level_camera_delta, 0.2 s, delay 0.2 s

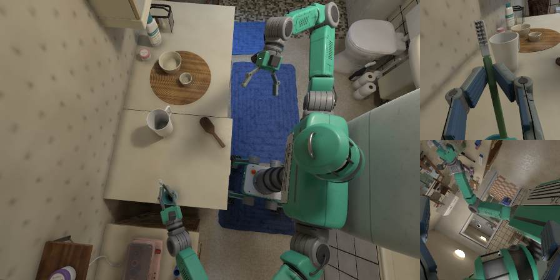R 188 671 366, -24 50 -83, 94 35 -6, 116. L -185 857 18, -32 9 94, 95 -1 33, 10. Camera 1091, 0 97 26, 100 0 0

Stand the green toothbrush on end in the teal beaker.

R500500500500500500500 L487506488502501501490
